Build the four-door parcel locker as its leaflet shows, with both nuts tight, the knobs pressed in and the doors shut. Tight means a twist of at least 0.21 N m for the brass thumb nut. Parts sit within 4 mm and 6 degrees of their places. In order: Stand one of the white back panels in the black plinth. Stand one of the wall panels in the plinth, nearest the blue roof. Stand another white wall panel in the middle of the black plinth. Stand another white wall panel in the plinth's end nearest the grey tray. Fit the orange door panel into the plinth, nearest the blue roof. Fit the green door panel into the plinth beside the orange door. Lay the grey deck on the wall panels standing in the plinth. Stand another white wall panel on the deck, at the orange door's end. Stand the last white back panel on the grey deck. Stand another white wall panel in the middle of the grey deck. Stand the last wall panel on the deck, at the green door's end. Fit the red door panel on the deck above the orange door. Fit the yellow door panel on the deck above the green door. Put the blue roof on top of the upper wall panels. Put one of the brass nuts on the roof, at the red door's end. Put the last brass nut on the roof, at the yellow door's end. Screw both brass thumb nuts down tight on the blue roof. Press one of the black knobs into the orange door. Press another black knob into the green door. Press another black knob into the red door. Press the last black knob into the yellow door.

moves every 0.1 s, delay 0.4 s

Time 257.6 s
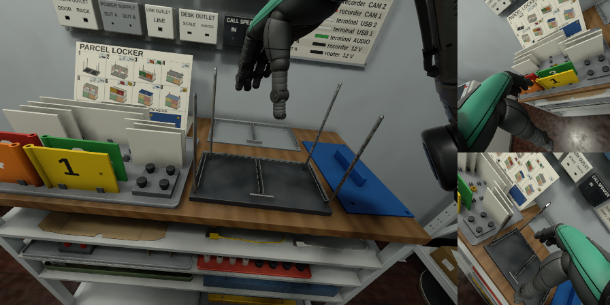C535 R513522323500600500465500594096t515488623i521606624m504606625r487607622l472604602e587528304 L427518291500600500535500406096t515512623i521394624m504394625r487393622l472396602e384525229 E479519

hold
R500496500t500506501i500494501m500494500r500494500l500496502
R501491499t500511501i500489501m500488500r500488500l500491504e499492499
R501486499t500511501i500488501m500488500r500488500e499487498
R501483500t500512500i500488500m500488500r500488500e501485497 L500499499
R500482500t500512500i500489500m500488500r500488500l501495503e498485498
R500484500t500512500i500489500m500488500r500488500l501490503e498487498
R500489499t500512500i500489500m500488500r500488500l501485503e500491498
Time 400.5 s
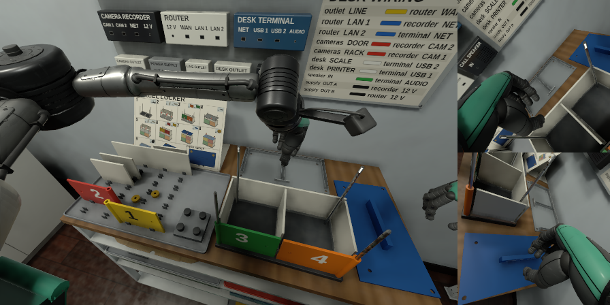C543 R624606307500600500430500572024t515527624i521567626m504567625r488567622l473570609e625545212 L533574330502600502446502416025t515473624i521433626m504433625r487433622l472431609e433528318 E515540

Re501511498 Le501509502
Re501512498 Le501512503
Re501514499 Le502513503
Re501513499 Le502512503
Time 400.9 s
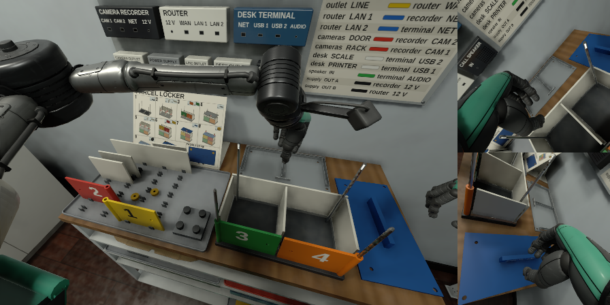C543 R624603307500600500430500572024t515527624i521567626m504567625r488567622l473570609e625544211 L532571329502600502446502416025t515473624i521433626m504433625r487433622l472431609e433527318 E515540

Re501512499 Le502511503
Re501512499 Le502511503
Re501513500 Le502511503
Re501513500 Le502511503
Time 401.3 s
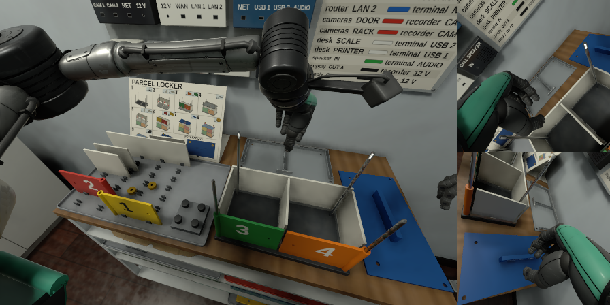C544 R624595305500600500430500572024t515527624i521567626m504567625r488567622l473570609e625541208 L532563327502600502446502416025t515473624i521433626m504433625r487433622l472431609e433524317 E515540

Re501513500 Le503511503
Re501513500 Le503511504
Re501514501 Le503512504
R500500500e501515501 L500500499e503512504
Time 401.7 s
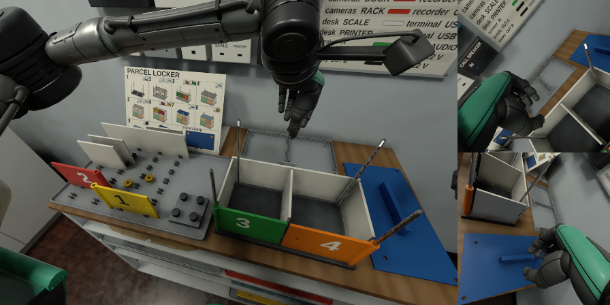C545 R623587302500600500430500572024t515527624i521567626m504567625r488567622l473570609e625539206 L531556325502600502446502416025t515473624i521433626m504433625r487433622l472431609e433521315 E515540

Re501514501 L500501499e503511504
R500500500e501510501 Le502508503
Re500505501
L499499500
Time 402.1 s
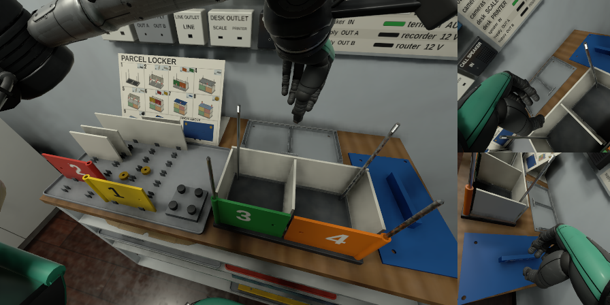C547 R622579299500600500430500572024t515527624i521567626m504567625r488567622l473570609e624536203 L530547322502600502446503416025t515473624i521433626m504433625r487433622l472431609e433517314 E515540

hold
hold
hold
hold
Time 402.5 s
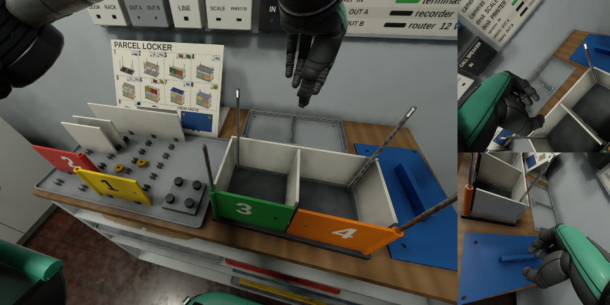C548 R621572297500600500430500572024t515527624i521567626m504567625r488567622l473570609e624534201 L530541319502600502446502416025t515473624i521433626m504433625r487433622l472431609e433514312 E515540

Li500499500
L500500500t500507502i499491502m500506496r500503499
Lt500520502i497478502m501518481r501517488l503510497
Lt500531500i495468499m502521465r502525470l506523484
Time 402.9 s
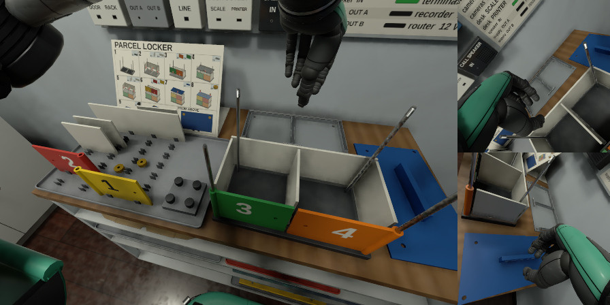C548 R621572297500600500430500572024t515527624i521567626m504567625r488567622l473570609e624534201 L529541319502600502446502416025t515473624i521433626m504433625r487433622l472431609e433514312 E515540

Lt500531497i495472496m502514461r503523455l507528466
Lm501505471r502509459l503518460
Lm500500486r501502479l501506471
Lm500501494l500501487
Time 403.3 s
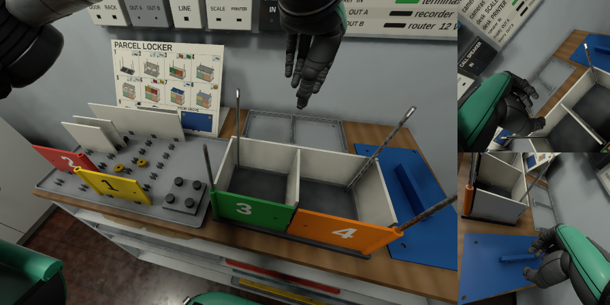C548 R621572297500600500430500572024t515527624i521567626m504567625r488567622l473570609e624534201 L530541319502600502446502416034t515481626i520422628m504442618r488439618l473433608e433514312 E515540

Lm500501497r500500498l500500497
Lr500499497l500500496
Rt500499500i500501500
Rt500493502i499509502m500494495r500497498l500499500 Ll500500498
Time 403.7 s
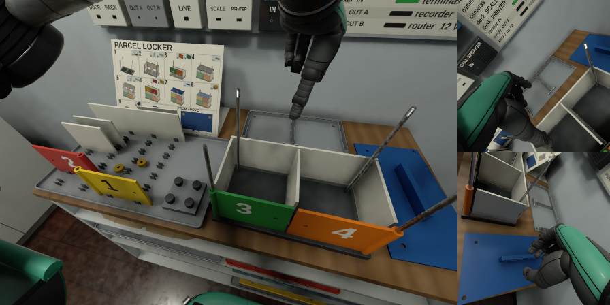C548 R621573297500600500430500572024t515527624i521567626m504567625r488567622l473570609e624534201 L530541319502600502446502416070t515511623i515395624m506456577r490460569l479461566e433514312 E515540

Rt500480502i498523502m501482481r501483488l502490496 Ll500500499
Rt500469500i495532499m502477462r502475470l506473482
Rt500469497i495528496m502484460r502477455l507470463
Rm501496471r502490459l506483457
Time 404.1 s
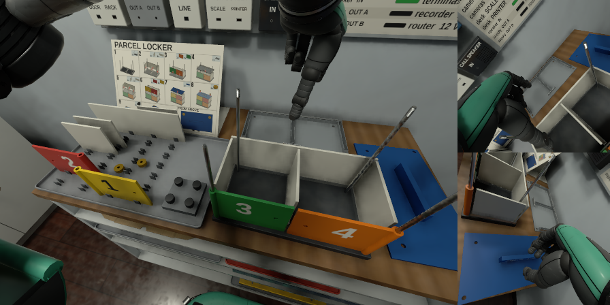C548 R621573297500600500430500572025t515527624i521567626m504567625r488567622l473570609e624534201 L530541319502600502446502416071t515512623i515395624m506457574r490460567l479461560e433514312 E515540

Rm500500486l501497471
Rm500501495r500501495l499502489
Rm500500498r500500498l500500498
R499501502t501504501i500496501r500501498l500500498 L499501502500501500500t501491501i500504501
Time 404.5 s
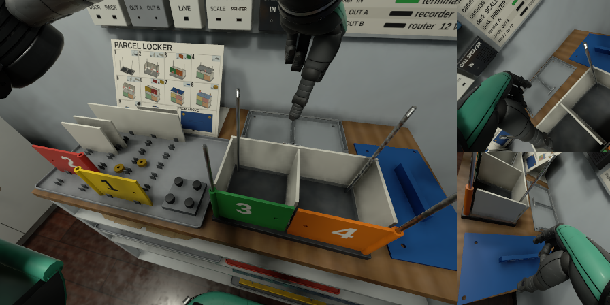C548 R621573297500600500430500572058t515497625i517599626m506543588r490541591l478543590e624534201 L530541319502600502446502416071t515512623i515395624m506457574r490460567l478461560e433514312 E515540

R496503508501498499500t501509501i500490501r500501498 L498503508502504501500t501486501i500510501
R494504514502497499500t500513501i500489501 L496507515503508501500t500485501i500511501
R492506518503496498500t500513500i500487500 L496510523504511502500t500487500i500513500
R492508521504496498500t500512500i500487500 L495512529505513502500t500487500i500513500
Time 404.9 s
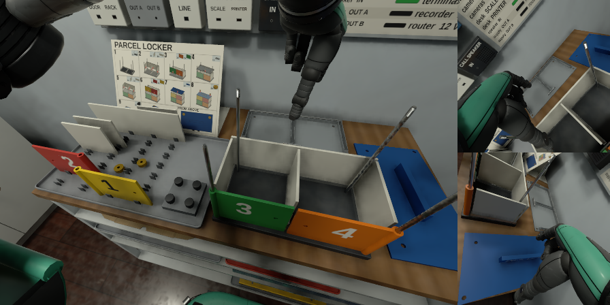C548 R621573297500600500430500572071t515488623i515605624m506544575r490539568l479539562e624534201 L530541319502600502446502416071t515512623i515395624m506457574r490460567l478461560e433514312 E515540

R491510524504495498500t500512500i500487500 L493513534506516503500t500486500i500513500
R490510526505495498500t500514500i500487500 L491514537507517503500t500486500i500513500
R488511529505494497500t500512500i500488500e499513524 L491515538507518503500t500490500i500512500
R488511531506494496500t500510500i500495500e498513525 L492515538508518502500t500501500i500502500e487512497
